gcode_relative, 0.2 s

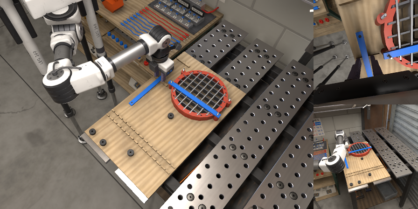R 580 223 44, 0 3 -100, 99 17 0, 28. Base. Camera 1077 -176 859, -41 32 -85, 60 80 1

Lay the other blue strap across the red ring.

G91 G1 X-0.2 Y0.0 Z-7.2 A0.4 B0.0 C0.0 S28.4
